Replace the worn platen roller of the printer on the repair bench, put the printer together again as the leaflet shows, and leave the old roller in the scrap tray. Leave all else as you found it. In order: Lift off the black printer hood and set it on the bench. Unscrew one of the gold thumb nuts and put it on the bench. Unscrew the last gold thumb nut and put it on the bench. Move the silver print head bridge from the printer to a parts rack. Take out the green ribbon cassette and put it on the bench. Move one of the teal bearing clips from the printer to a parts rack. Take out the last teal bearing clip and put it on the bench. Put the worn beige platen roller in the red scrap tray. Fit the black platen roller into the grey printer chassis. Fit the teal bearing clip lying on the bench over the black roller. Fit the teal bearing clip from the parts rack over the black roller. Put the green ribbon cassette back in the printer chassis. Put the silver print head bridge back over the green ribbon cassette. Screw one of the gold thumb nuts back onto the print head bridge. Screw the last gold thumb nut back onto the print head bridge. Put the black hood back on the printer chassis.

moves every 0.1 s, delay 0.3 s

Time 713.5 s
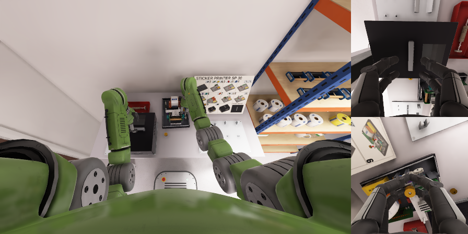C561 R516681365501600501472501404000t518496645i518505645m482517645r482484646e537625290 L436660324499600500499500600046t518531647i518469647m482469646r482531647e449620250 E500560

hold
hold
Rt500526482i500462470m500460474r500541473
Rt500515489i500475482m500470484r500531483
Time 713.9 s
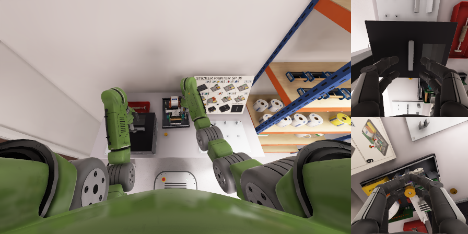C561 R516681365501600501472501404000t518496645i518505645m482517645r482484646e537625291 L436659324499600500499500600046t518531647i518469647m482469646r482531647e449620250 E500560

Rt500495498i500500496m500491496r500509496
Rt500482502i500518502m500505501r500494501
Rt500483503i500519503m500506501r500492501
Rm500506501r500492501
hold
Rm500501500r500499500
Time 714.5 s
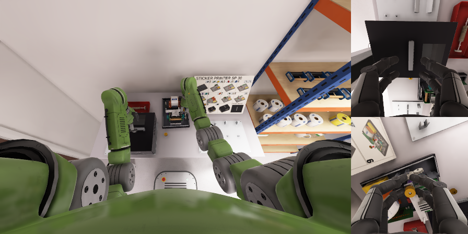C561 R516681365501600501472501404012t518484645i518512645m482520646r482481646e537625291 L436659324499600500499500600046t518531647i518469647m482469646r482531647e449620250 E500560

Rt500499500
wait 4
R500497499
R500495499
hold
hold
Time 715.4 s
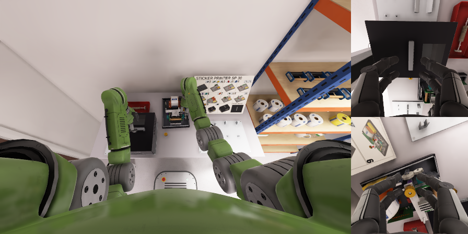C561 R516681365501600500472501404031t518476647i518523647m482524647r482476647e537625291 L436659324499600500499500600046t518531647i518469647m482469646r482531647e449620250 E500560

hold
R501499499
R502498498
hold
R501498498
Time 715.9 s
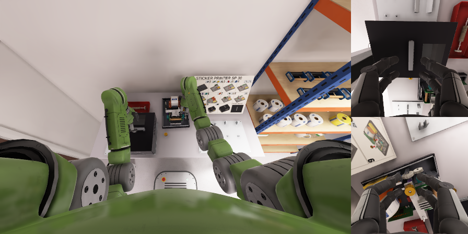C561 R516680365501600501472501404031t518476647i518523647m482524647r482476647e537624291 L436659324499600500499500600046t518531647i518469647m482469646r482531647e449620250 E500560

R501497499500497500500
R501498500500490500500
R501499502500484500500
R501499502501481500500
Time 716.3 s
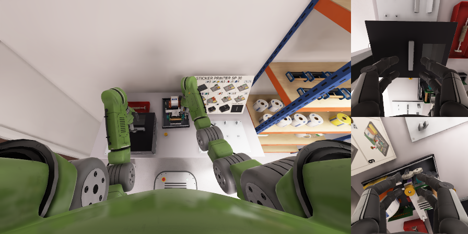C561 R517679365501600500472501404031t518476647i518523647m482524647r482476647e537624290 L436659324499600500499500600046t518531647i518469647m482469646r482531647e449620250 E500560

R501499502501480500500
R500500502500480500500
R500500502500481500500
R500499502500481500500
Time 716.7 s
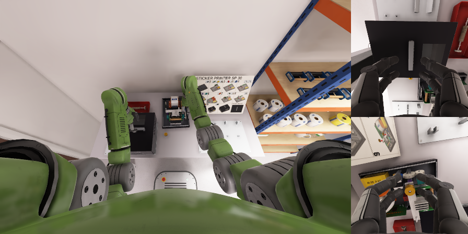C561 R517679366501600501495501400031t518476647i518523647m482524647r482476647e537623291 L436659324499600500499500600046t518531647i518469647m482469646r482531647e449620250 E500560

R500499502500480500500
R500499502500480500500
R500499502501481500500
R500499502501481500500
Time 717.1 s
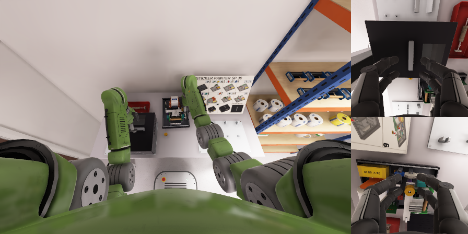C561 R517679367501600501523501403031t518476647i518523647m482524647r482476647e536622292 L436659324499600500499500600046t518531647i518469647m482469646r482531647e449620250 E500560

R499499502500480500500
R498499502500480500500
R498499501500481500500
R498499501500481500500
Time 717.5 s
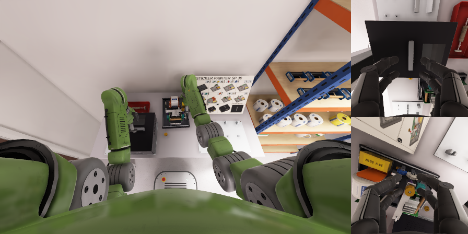C561 R516679368501600502549501413031t518476647i518523647m482524647r482476647e536621293 L436659324499600500499500600046t518531647i518469647m482469646r482531647e449620250 E500560

R498499501500480500500
R498499501500480500500
R498499501501481500500
R498500500500481500500
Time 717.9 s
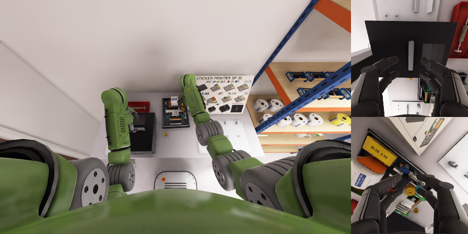C561 R515679369500600501571501430031t518476647i518523647m482524647r482476647e536619295 L436659324499600500499500600046t518531647i518469647m482469646r482531647e449620250 E500560

R498500500500481500500
R498499500500480501500
R498499500500480501500
R499500499500481500500
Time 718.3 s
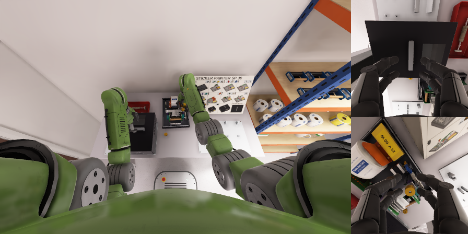C561 R514679370500600501588500452031t518476647i518523647m482524647r482476647e535618295 L436659324499600500499500600046t518531647i518469647m482469646r482531647e449620250 E500560

R498499500501481500500
R498499499501481500500
R498499499500480500500
R498500499500480500500
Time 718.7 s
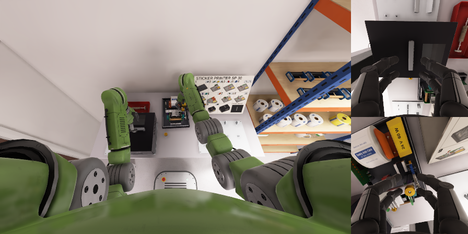C561 R514679370499600501598501479031t518476647i518523647m482524647r482476647e535617296 L436659324499600500499500600046t518531647i518469647m482469646r482531647e449620250 E500560

R497499499500481500500
R497499499500481500500
R497499498500480500500
R497499498500480500500
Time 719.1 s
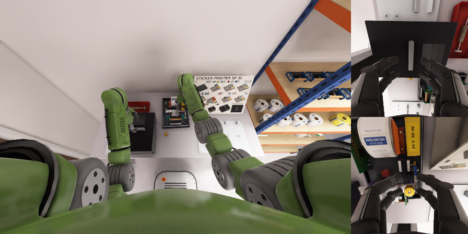C561 R512679371499600501600501507031t518476647i518523647m482524647r482476647e534616296 L436659324499600500499500600046t518531647i518469647m482469646r482531647e449620250 E500560

R498499498500481500500
R498499498500481500500
R498499497500481500500
R497499497500480500500
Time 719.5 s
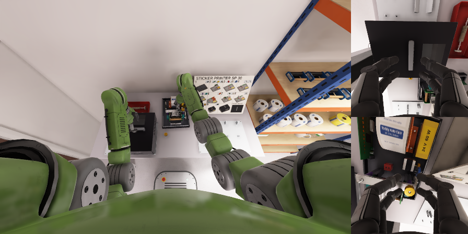C561 R511679370499600501594501535031t518476647i518523647m482524647r482476647e533615296 L436659324499600500499500600046t518531647i518469647m482469646r482531647e449620250 E500560

R498499497500480500500
R498499497500481500500
R499500497500484500500
R500499498500491501500
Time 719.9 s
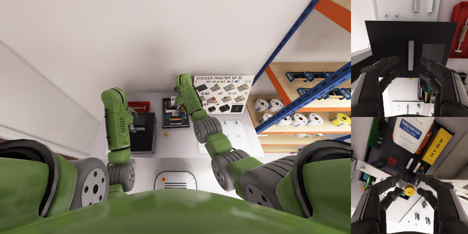C561 R510679370499600500580501559031t518476647i518523647m482524647r482476647e533615296 L436659324499600500499500600046t518531647i518469647m482469646r482531647e449620250 E500560

hold
hold
hold
hold
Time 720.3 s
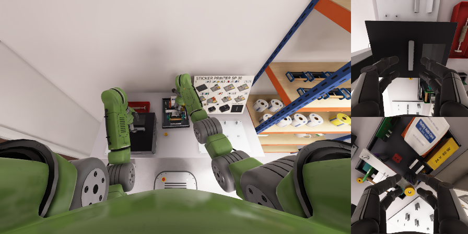C561 R509679369498600500568501573031t518476647i518523647m482524647r482476647e533614296 L436659324499600500499500600046t518531647i518469647m482469646r482531647e449620250 E500560

hold
R500501499
hold
R501501499
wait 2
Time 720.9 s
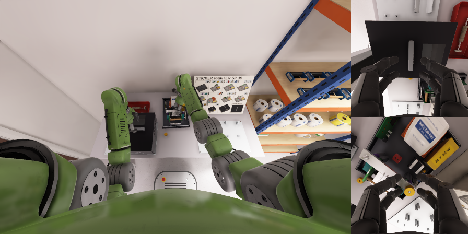C561 R509679369498600500568501573031t518476647i518523647m482524647r482476647e533614296 L436659324499600500499500600046t518531647i518469647m482469646r482531647e449620250 E500560

hold
R500498498501500499500
hold
R501498498
hold
R501499499
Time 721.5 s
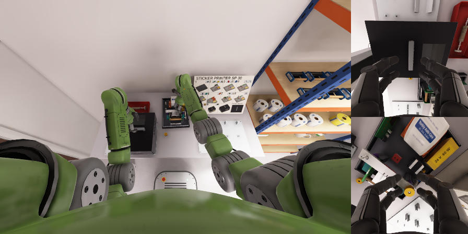C561 R509679369499600501568500573031t518476647i518523647m482524647r482476647e533614295 L436659324499600500499500600046t518531647i518469647m482469646r482531647e449620250 E500560

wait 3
R500500498
hold
hold
R501500499
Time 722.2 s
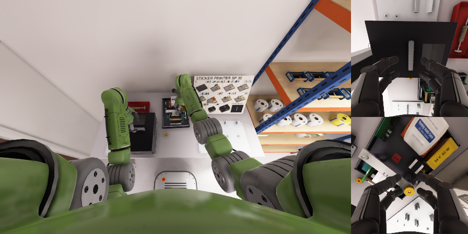C561 R510679369499600501568500573031t518476647i518523647m482524647r482476647e533614295 L436659324499600500499500600046t518531647i518469647m482469646r482531647e449620250 E500560

hold
Rm500492500r500508500
Rm500493501
Rm500493500r500508500
Rm500492500r500508500
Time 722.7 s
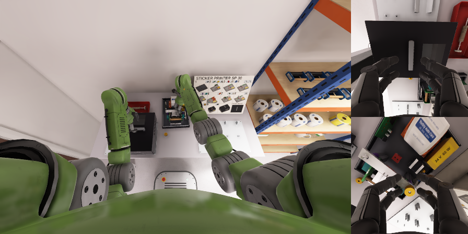C561 R510679369499600501568500573031t518476647i518523647m482524647r482476647e533615295 L436659324499600500499500600046t518531647i518469647m482469646r482531647e449620250 E500560

Rm500491499r500508500
Rr500509499
Rm500491498r500509498
hold
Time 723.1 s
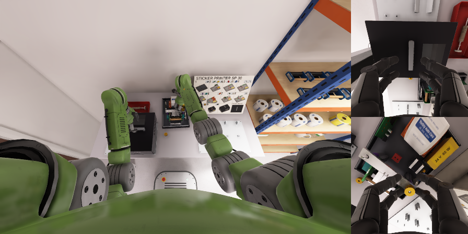C561 R510679369499600501568500573031t518476647i518523647m482519648r482480648e533615295 L436659324499600500499500600046t518531647i518469647m482469646r482531647e449620251 E500560

Rr500510497
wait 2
R500500499500504500500
R501500500500511500500
R502501501500517501500
R502501502501520501500
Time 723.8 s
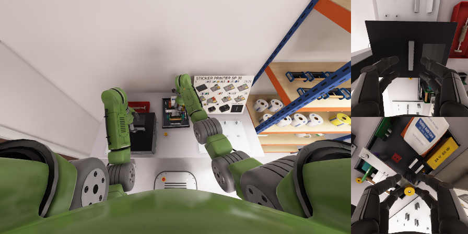C561 R510679369499600501568500573031t518476647i518523647m482518649r482480649e533615295 L436659324499600500499500600046t518531647i518469647m482469646r482531647e449620251 E500560

R502500503501521500500
R502499504501520500500
R499500500500499500500r500508498
R498500501m500493498
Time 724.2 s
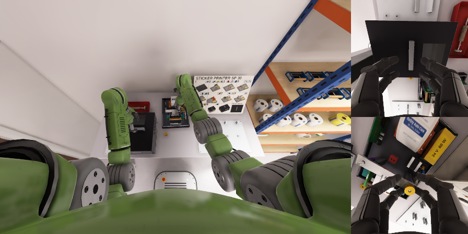C560 R510679369499600500581501558031t518476647i518523647m482518649r482481649e533615296 L436659324499600500499500600046t518531647i518469647m482469646r482531647e449620251 E500560

Rr501507498
Rm500493498r501505498
Rr501505499
Rm500494498r501504499
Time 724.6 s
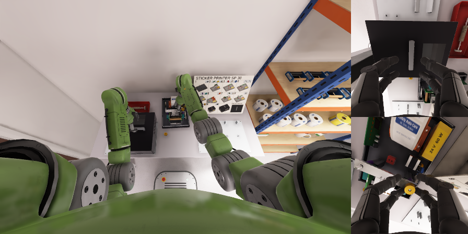C560 R511680369500600499585501553031t518477646i518523647m482517649r482482649e533615296 L436659324499600500499500600046t518531647i518469647m482469646r482531647e449620251 E500560

Rm500497499r500502499
Rm500501500r500499500
Rt500499500i500501500
Rt500498500i500502500m500502500r500498500
Rt500496500i500503500m500502500r500498500
Rt500494500i500505500m500504499r500496499
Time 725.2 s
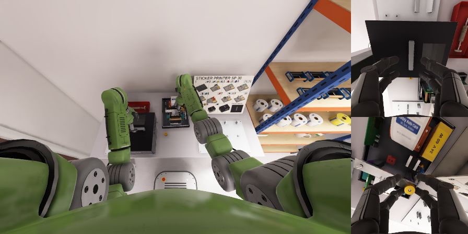C560 R511680369499600499585501553031t518476647i518523647m482518649r482481649e533615296 L436659324499600500499500600046t518531647i518469647m482469646r482531647e449620251 E500560

Rt500494500i500503500m500507498r500493498
Rt500495501i500500499r500492498
Rt500496501i500498500r500495498
Rr500500499
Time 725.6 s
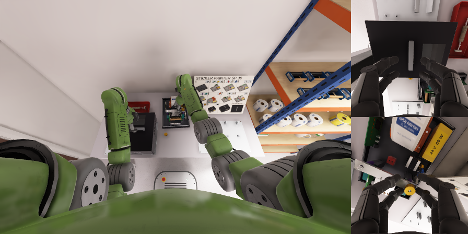C561 R511680369499600500585501553037t518473646i518526647m482521649r482478649e533615296 L436659324499600500499500600046t518531647i518469647m482469646r482531647e449620251 E500560

Rm500500499
Rm500499500r500502500
Rt500499500
hold
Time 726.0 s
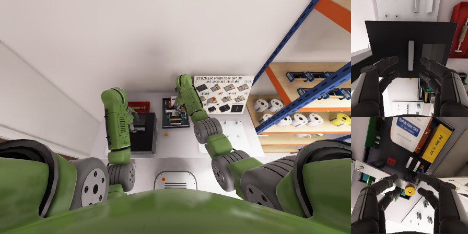C561 R511680369499600500585501553041t518469647i518526647m482527647r482472646e533615296 L436659324499600500499500600046t518531647i518469647m482469646r482531647e449620250 E500560

hold
R500498499t501500500
R500496500
R500495501t500501500
R500495501t499503500
R500497500t499504500
Rt500504500
